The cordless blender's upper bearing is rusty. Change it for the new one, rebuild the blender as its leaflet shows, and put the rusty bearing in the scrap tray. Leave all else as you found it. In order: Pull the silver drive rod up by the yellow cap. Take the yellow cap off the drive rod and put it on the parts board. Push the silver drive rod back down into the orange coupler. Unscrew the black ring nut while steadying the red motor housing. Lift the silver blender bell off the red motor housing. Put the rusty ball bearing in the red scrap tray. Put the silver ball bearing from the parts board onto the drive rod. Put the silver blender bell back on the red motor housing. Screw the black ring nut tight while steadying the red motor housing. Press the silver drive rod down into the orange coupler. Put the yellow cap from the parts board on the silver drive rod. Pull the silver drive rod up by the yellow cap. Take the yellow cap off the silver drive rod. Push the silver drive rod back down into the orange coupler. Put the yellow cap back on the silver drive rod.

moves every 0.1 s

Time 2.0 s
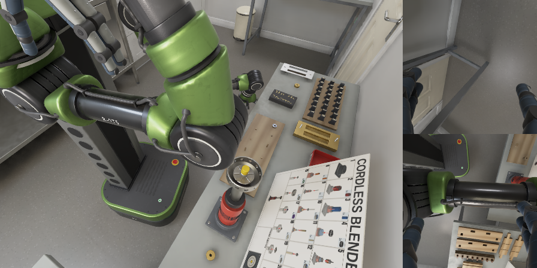C552 R450541319500600500597500474126t500425646i512574647m488574647e502562300 L574707453547588504415544528126t500575645i512426647m488426647e476659443

R499500500 L499499500t500499500i500501500m500501500
L492501500500502500500t500491500i500509500m500509500
L482505499500506500500t500488500i500512500m500512500
L468508498500512499500t500489500i500511500m500511500
L455510497500516499500t500489500i500511500m500511500
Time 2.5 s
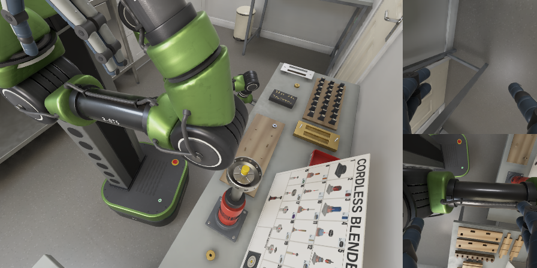C552 R450541319500600500597500474126t500425646i512574647m488574647e502562300 L568708452548588501417544534107t500563646i512439647m488439647e472661442

L446509497500519499500t500489500i500511500m500511500
L441507497500520499500t500489500i500511500m500511500
L444504497500519499500t500489500i500511500m500511500
L451502497501516499500t500489500i500511500m500511500
L465500497501512500500t500498500i500502500m500502500
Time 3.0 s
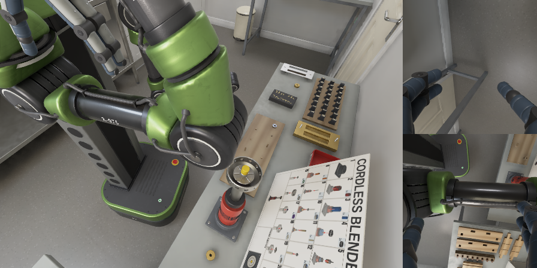C552 R450541319500600500597500474126t500425646i512574647m488574647e502562300 L547711450547587489429545554074t500546646i512455647m488455647e449665442

L479500498t500489499i500508499m500508499
Lt500500499i500501500m500501500
Lt500489499i500508500m500508500
L499500500t500498500i500502500m500502500
Lt500500501i500501500m500501500
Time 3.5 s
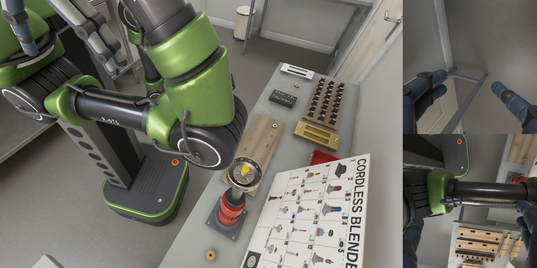C552 R450541319500600500597500474126t500425646i512574647m488574647e502562300 L544711450547588487431545557062t500540645i512460647m488460647e444665441

R498499501 Lt500503500
R498497501 L500497500
R498494500e500495500 L499494500t500501500e501495500
R499490500e500491500 L499489500e501490500
R499485500e500487500 L499485500e500484500
R499481500e500482500 L499480500e500479500
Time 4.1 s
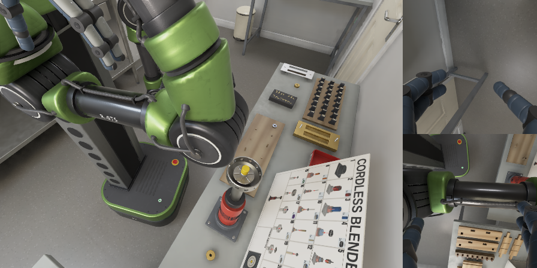C552 R450538319500600500597500474126t500425646i512574647m488574647e502559300 L544708450546588487431545557066t500542646i512459647m488459647e444663441

R499476500e500477500 L500476500e501475500
R499472501e500473500 L500472500e501473500
R498468501e500469501 L500468501e501472500
R498465501e500467501 L499465501e502472500
R498467500e500469500 L499467501e501472500
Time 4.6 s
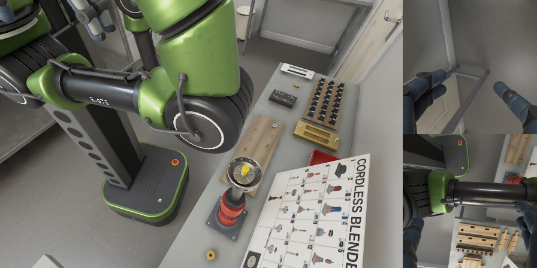C552 R450527319500600500597500474126t500425646i512574647m488574647e501548300 L544697450546588487431545557066t500542646i512459647m488459647e444652441

R499470500e500471500 L499469500e501472500
R499472500e500473500 L500471500e501472500
R499472500e500473500 L500471500e501472500
R499471500e500473500 L500471500e501472500
R499471501e500472500 L499471500e501472500
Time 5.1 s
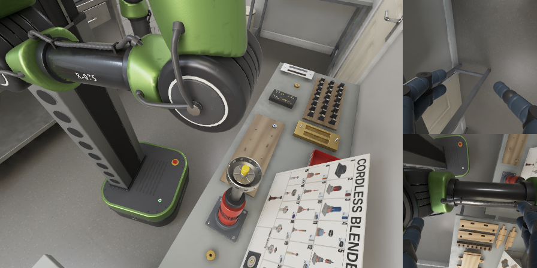C552 R450515319500600500597500474126t500425646i512574647m488574647e501536300 L544685450546588487431545557066t500542646i512459647m488459647e444641441

R498471501e500473500 L499472500e500472500
R498473501e500474500 L499473500e500472500
R498472500e500473500 L499472500e501472500
R499472500e500474500 L499471500e501472500
R499472500e500474500 L499471500e501472500
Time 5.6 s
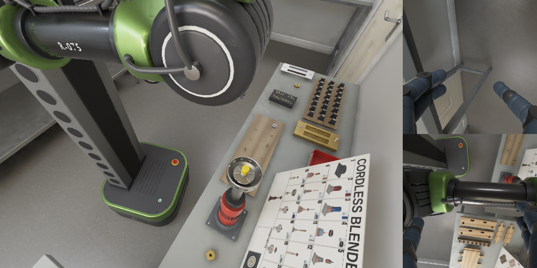C552 R450504319500600500597500474126t500425646i512574647m488574647e501525300 L544674450546588487431545557066t500542646i512459647m488459647e444630441

R499473500e500474500 L499472500e501472500
R499471501e500473501 L499471500e501472500
R499471501e500473501 L499471501e501472500
R498471501e500473501 L500472501e501472500
R498473500e500474500 L500473501e501472500
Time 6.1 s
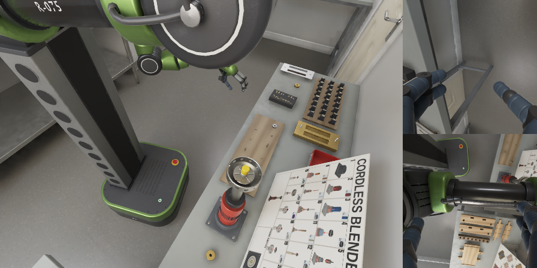C552 R450493319500600500597500474126t500425646i512574647m488574647e501514300 L544662450546588487431545557066t500542646i512459647m488459647e444619441

R498472500e500473500 L500471500e501472500
R499472500e500473500 L499471500e501472500
R499472500e500474500 L499472500e500472500
R499472500e500473500 L499472500e500472500
R498471501e500473500 L499471500e501472500
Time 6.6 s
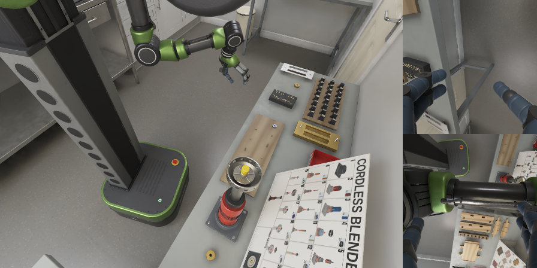C552 R450482319500600500597500474126t500425646i512574647m488574647e501503300 L544652450547588487431545557066t500542646i512459647m488459647e444607441

R498472501e500474500 L499472500e501472500
R498472501e500474501 L499472500e501472500
R499471500e500473500 L499471500e501472500
R499472500e500473500 L499471500e501472500
R499471500e500473500 L499471500e501472500
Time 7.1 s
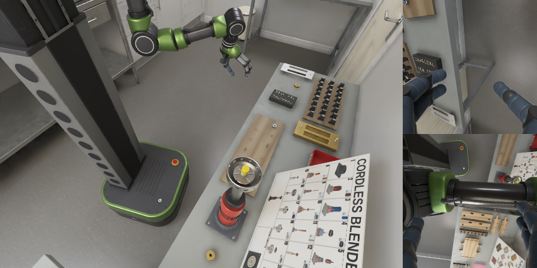C552 R450470319500600500597500474126t500425646i512574647m488574647e501491300 L544640450546588487431545557066t500542646i512459647m488459647e444596441

R498472500e500473500 L499472500e501472500
R498473501e500474500 L499472501e501472500
R498472501e500473500 L499472501e501472500
R498472501e500474501 L499472501e501472500
R499473500e500474500 L499473500e501472500
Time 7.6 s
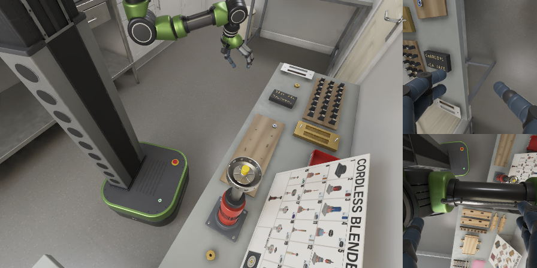C552 R450459319500600500597500474126t500425646i512574647m488574647e501480300 L544629450546588487431545557066t500542646i512459647m488459647e444585441

R499475500e501477500 L499475500e501472500
R499479500e501480500 L499478500e500473500
R498483500e501484500 L499482500e500478500
R498488501 L499487500e501485500
hold
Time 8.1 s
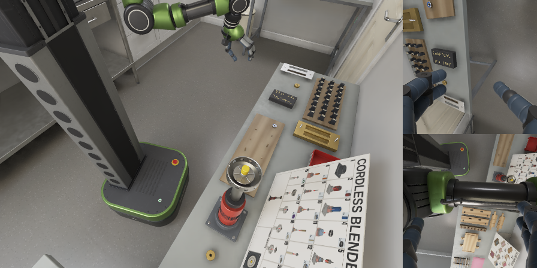C552 R450452319500600500597500474126t500425646i512574647m488574647e502472299 L544621450547588487431545557066t500542646i512459647m488459647e444575441

hold
hold
R499498500
hold
hold
hold
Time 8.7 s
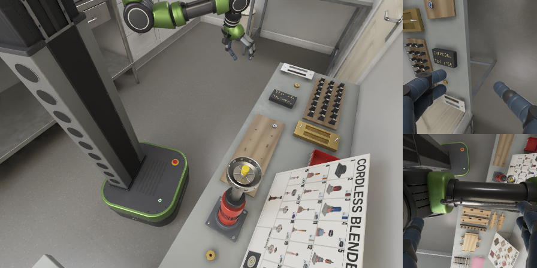C552 R450451319500600500597500474126t500425646i512574647m488574647e502471300 L544620450546588487431545557066t500542646i512459647m488459647e444575441

R502503505503505503500t500506500i500494500m500494500 L503495491500506499500
R507507510507510507500t500512500i500488500m500488500 L506491481500513499500
R514512516511516512500i500489500m500489500 L510485468500522499500
R519515519514520515500t500511499i500490499m500490499 L512482459501529499500
R523517521515523518500t500502500i500499500m500499500 L511479453501533499500
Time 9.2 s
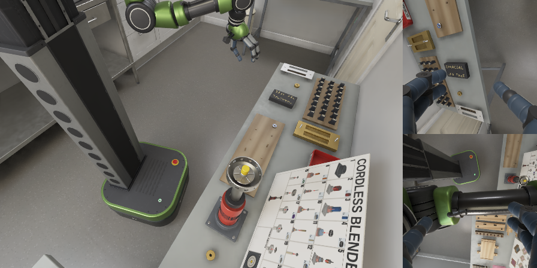C552 R454454324488598512590516459103t500439646i512559647m488559647e502481299 L547616439543587477447545572066t500542646i512459647m488459647e446575441

R526518522515525519500t500511501i500492501m500492501 L509477451502534499500
R527518523515525520500t500502500i500499500m500499500 L505477451502535498500
R528518522515525520500t500512501i500491501m500491501 L502476451503535498500
R530518522514525520500t500499499i500500499m500500499 L499477452503535498500
R532519521513526520500t500506500i500496500m500496500 L497477453503535498500
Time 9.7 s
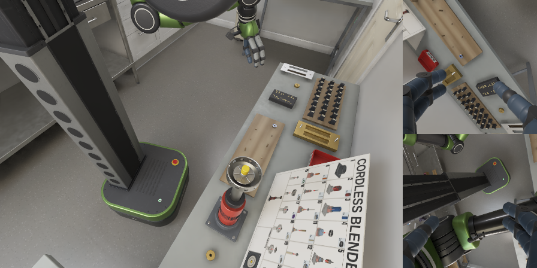C552 R466461334470587538562548438091t500447646i512554647m488554647e498505299 L549607419530588463488542590066t500542646i512459647m488459647e452574440

R534521519512526521500t500495499i500502499m500502499 L495477454504534499500
R535522518511526521500 L493478454504534499500
R536524516510527521500 L491478455505534498500
R537526515509527521500 L490477456505534498500
R537530513508528521500 L488477459506534497500
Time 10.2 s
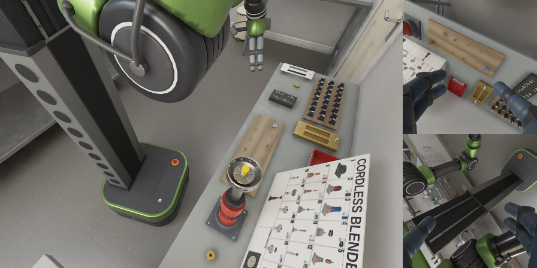C552 R480471341464570561520570431096t500443645i512556647m488556647e490526301 L546599400513590459532535588066t500542646i512459647m488459647e457574437

R537532511507528521500 L487477460506534497500
R537535508507528521500 L485478462507534497500
R537537506506528520500 L485478462507534497500
R537540503505528520500 L483477463507534496500
R536542502504529520500 L483477465507534496500
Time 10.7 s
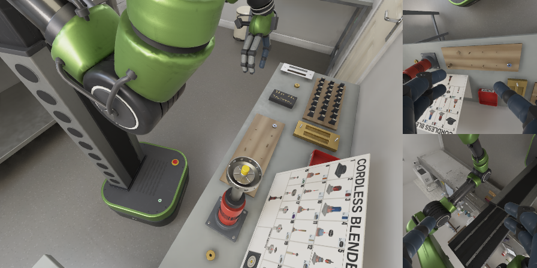C552 R496485344472555579472574439096t500443645i512556647m488556647e477544304 L540590385498594466570525566066t500542646i512459647m488459647e462572431

R535545500503529520500 L482476466508533495500
R533547498502529520500 L481477468509533495500
R531550494501529520500 L480476468509533495500
R528553491500529520500 L480476469509533494500
R525555489500529520500 L480475469509533494500
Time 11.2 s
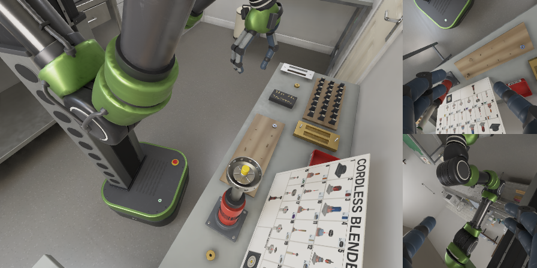C552 R510505343491547588432561460096t500443645i512556647m488556647e461558309 L533581372493598481595513530066t500542646i512459647m488459647e464571425

R522557486499529520500 L480475471509532493500
R517559484498529521500 L480474472510532493500
R513561482498529521500 L480474474510531492500
R509564480497529521500 L482476477509528492500
R505566478497529520500 L485480481507523493500
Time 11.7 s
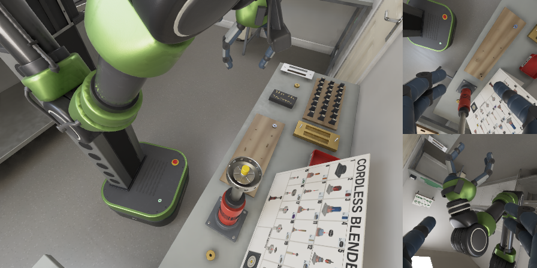C552 R517529335512549586407537491096t500443645i512556647m488556647e444568317 L526571361498600497599501489066t500542646i512459647m488459647e465569417

R500568477496529520500 L490487488504515496500
R495568476495529521500 L494493494502508498500
R488569475494528522500
R484568476494527521500
R480561478494524519500
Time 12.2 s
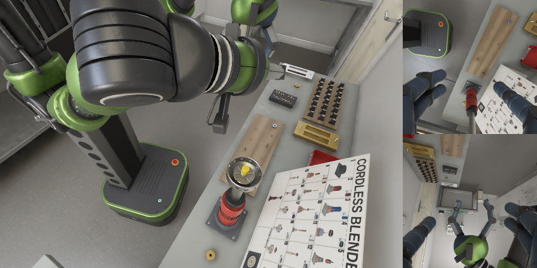C552 R515557324528560575404510527096t500443645i512556647m488556647e426574327 L524569359501600500598499479066t500542646i512459647m488459647e465568414

R480550482495519516500
R485532489496513511500
R491517495
L500499501
hold
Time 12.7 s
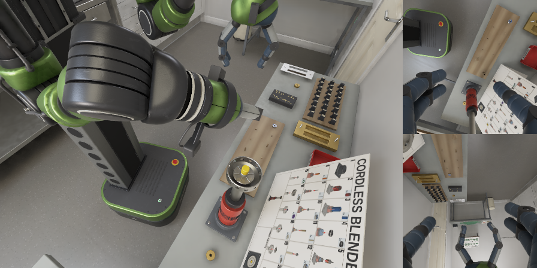C552 R510568320530567568409500541096t500443645i512556647m488556647e417575333 L524569359501600500598499479066t500542646i512459647m488459647e465568414

hold
R499499501
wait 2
R498498502 L498499502
hold
L498499502
hold
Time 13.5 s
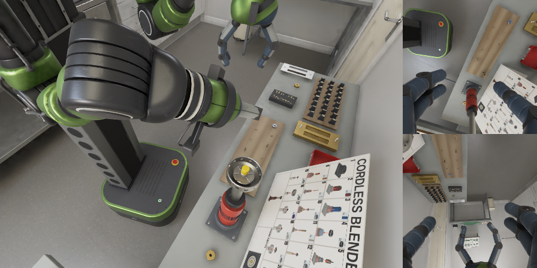C552 R510568320530567568409500541096t500443645i512556647m488556647e417575333 L524569359501600500598499479066t500542646i512459647m488459647e465568414

hold
hold
B502500496
B508501485
B516502469
B524503454
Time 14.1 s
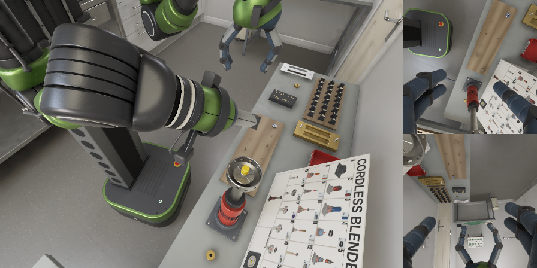C552 R509568314535567566411500546096t500443645i512556647m488556647e418575332 L525568352501600500596499473066t500542646i512459647m488459647e469568411

L503501500 B531503442
B536503434
B537502430
B536502430
B533502435
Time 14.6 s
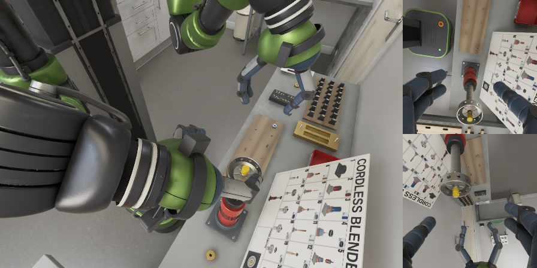C552 R506568287549567556425500566096t500443645i512556647m488556647e420575328 L531569320500600500587500451066t500542646i512459647m488459647e489568392

B529502444
B522502457
B514502473
hold
hold
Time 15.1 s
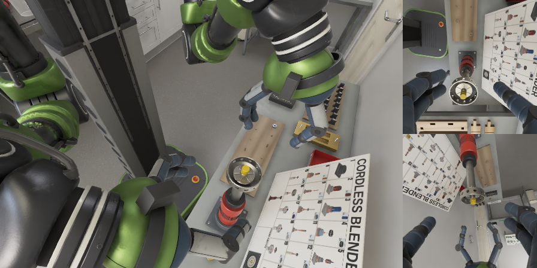C552 R502568275555567550433500574096t500443645i512556647m488556647e421575325 L530569305500600500581500441066t500542646i512459647m488459647e498568380

hold
hold
hold
hold
hold
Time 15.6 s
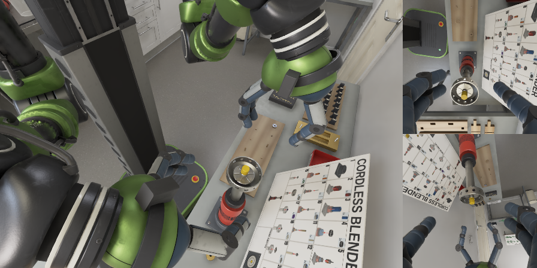C552 R502568275555567550433500574096t500443645i512556647m488556647e421575325 L530569306501600500581499441066t500542646i512459647m488459647e498568380

hold
hold
R499501502t500501500i500499500m500499500 L498499501t500499500i500501500m500501500
R499510502502500497500t500503500i500498500m500498500 L495503496t500491500i500509500m500509500
R499524501505501494500t500510501i500492501m500492501 L491506490500501500500t500488500i500512500m500512500
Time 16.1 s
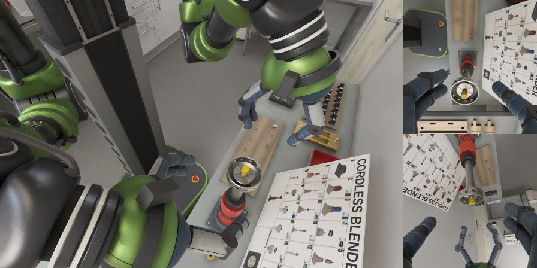C552 R501570276556566551433500574093t500444645i512555647m488555647e421575326 L529569305501600500581499441057t500538646i512463647m488463647e498568380

R497541502508502490500t500503500i500498500m500498500 L488510486500502500500t500488500i500512500m500512500
R496554502511502487500t500510500i500492500m500492500 L485511485t500488500i500512500m500512500
R494564503512502485500t500498500i500501500m500501500 L484511485500502500500t500493498i500505499m500505499
R494569504513503483500t500497500 L484511485t500497500i500503500m500503500
R494572504513503483500i500503500m500503500 L484511485500502500500t500495499i500504499m500504499
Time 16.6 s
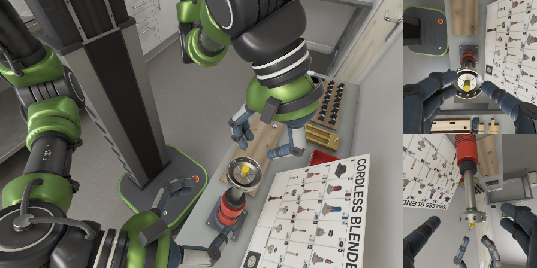C552 R500592276567545558434500575086t500448646i512551647m488551647e416574335 L524574298501600500580500439033t500525645i512475646m488475646e496567378

R495573504513503483500 L485512485t500488497i500510498m500510498
R498573504513502484500 L488513487499502500500t500498500i500502500m500502500
R501572505513500485500 L491514491t500493498i500506499m500506499
R511568509511495487500 L495515496t500506502i500497501m500497501
R521562514509489490500 L498514499i500497501m500497501
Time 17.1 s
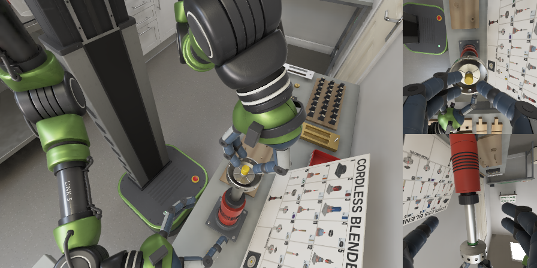C552 R502620278573519565433500574088t500447646i512552647m488552647e419575331 L520579294501600500578499438022t500519644i512481646m488481646e495567377

R531551518505483494500 L500514501
R536539519503480498500 L500512501
R534527519501479500500 L500509502
R529518519500480501500
R521509518499483501500 L500501502
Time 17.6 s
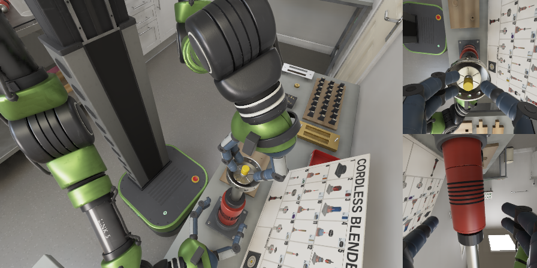C552 R514634286554513583416500554088t500447646i512552647m488552647e432572308 L520583293501600500578499438029t500523645i512478647m488478647e494568380

R515503516499485501500
R512500514499487500500
R511500514499487500500
R510500513500488500500
R509499511500490500500
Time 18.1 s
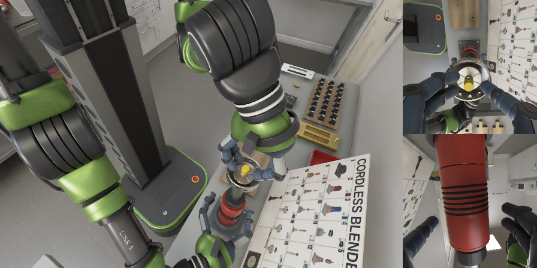C552 R518635292538514592408500538088t500447646i512552647m488552647e442567298 L520583294501600500578499438029t500523645i512478647m488478647e494568380

R506499508500493500500
hold
hold
hold
hold
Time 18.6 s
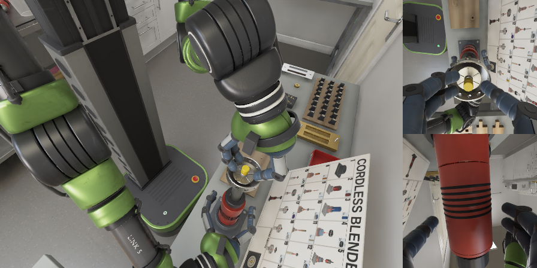C552 R519635293533514593406500534088t500447646i512552647m488552647e446565295 L520583294501600500578499438029t500523645i512478647m488478647e494568380

hold
R500498499t500504500i500496500m500496500
R500498498
Rt500504500i500496500m500496500
Rt500504500i500496500m500496500
Rt500504500i500496500m500496500
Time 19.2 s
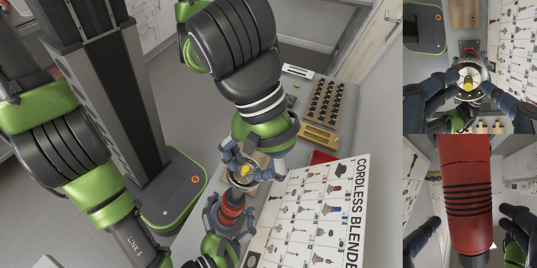C552 R519634292534514593406500534080t500451646i512548647m488548647e446564294 L520583294501600500578499438029t500523645i512478647m488478647e494568380

Rt500506500i500495500m500495500
Rt500502500i500498500m500498500
Rt500507500i500495500m500495500
Rt500504500i500495500m500495500
Rt500505500
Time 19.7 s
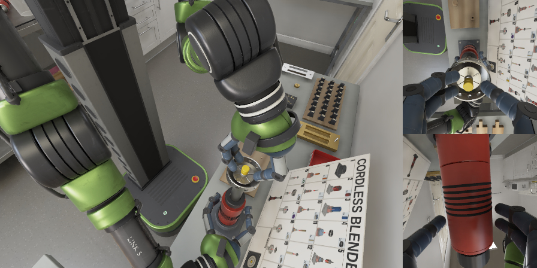C552 R519634292534514593406500534066t500458646i512542647m488542647e446564294 L520583294501600500578499438029t500523645i512478647m488478647e494568380

Rt500505500i500495500m500495500
Rt500505500i500495500m500495500
Rt500505500i500495500m500495500
Rt500505500i500495500m500495500
Rt500503499i500498499m500498499
Rt500509498i500493499m500493499
Rt500515496i500489498m500489498
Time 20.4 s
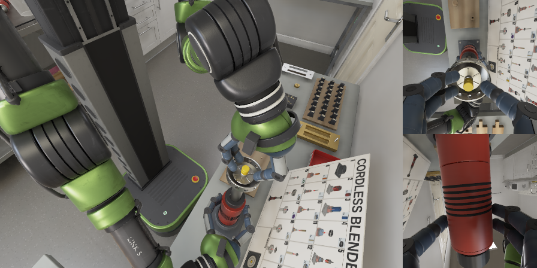C552 R519634292533514593406500534054t500465645i512536647m488536647e446564294 L520583294501600500578499438029t500523645i512478647m488478647e494568380

Rt500517496i500487498m500487498
Rt500517496i500486498m500486498
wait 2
L500500501t500495500i500505500m500505500
L500501500
L500502500i500505500m500505500
L500502500t500495498i500504499m500504499
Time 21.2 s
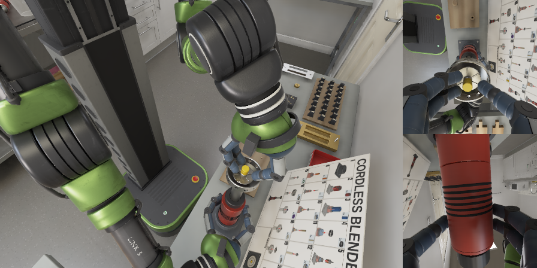C552 R520634292533514593406500534053t500465645i512536647m488536647e446564294 L520584293501600500578499438020t500519645i512482647m488482647e494568380

Lt500499500i500501500m500501500
hold
hold
hold
Lt500493500i500507500m500507500
hold
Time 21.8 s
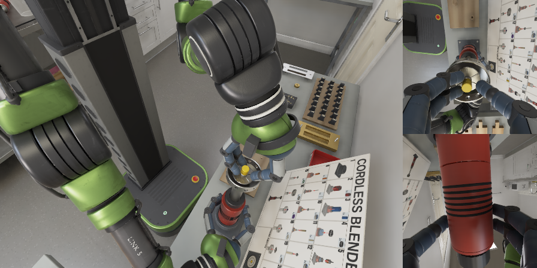C552 R519634292533514593406500534053t500465645i512536647m488536647e446564294 L520584293501600500578499438012t500515645i512486647m488486647e494568380

hold
hold
Lt500498500m500503500
Lt500497500i500502500m500505500
Lt500496500i500503500m500506499
Li500504500m500507498
Lt500496499i500505499m500507497
Lt500496498m500507496
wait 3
Lt500497499i500501499m500501500
Lt500495499i500502499m500502501
Lt500493498i500503498m500503501
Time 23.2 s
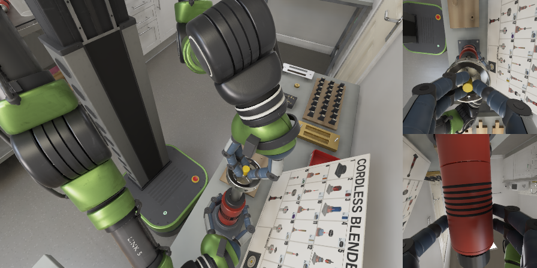C552 R519634292533514593406500534053t500465645i512536647m488536647e446564294 L520584293501600500578499438004t500511646i512490647m488490648e494568380

Lt500492498i500505498m500506500
Lt500491497i500506497m500508498
Lt500491496i500507497m500510496
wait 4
L499498502
L499497502
L499496501
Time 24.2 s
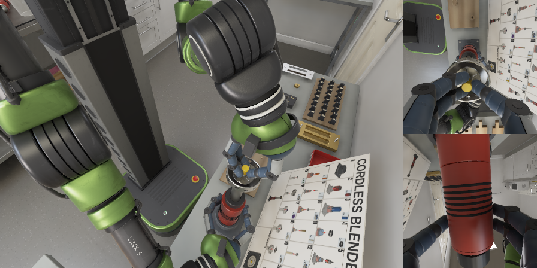C552 R519634292533514593406500534053t500465645i512536647m488536647e446564294 L520584293500600500578499438001t500509646i512491647m488491648e494568380

L500496501
L500495501
Lt500500499i500502500m500501498
Li500503500
Lm500499498
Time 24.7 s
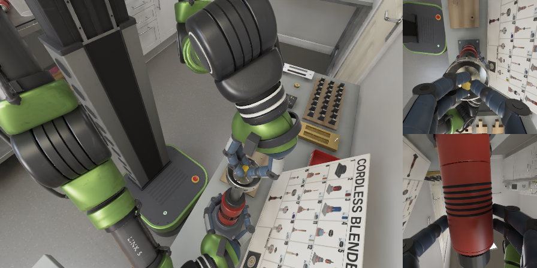C552 R519634292533514593406500534053t500465645i512536647m488536647e446564294 L520583293501600500578499438000t500509645i512492647m488492647e494568379

Lm500499498
Lt500499500i500503499m500500498
Lt500498500i500503498m500501499
hold
hold
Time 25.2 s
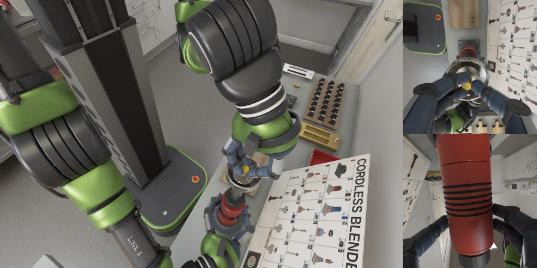C552 R519634292533514593406500534053t500465645i512536647m488536647e446564294 L520583293501600500578499438002t500510646i512492647m488490646e494568379

L499498502
L499497502
hold
hold
hold
L500497501
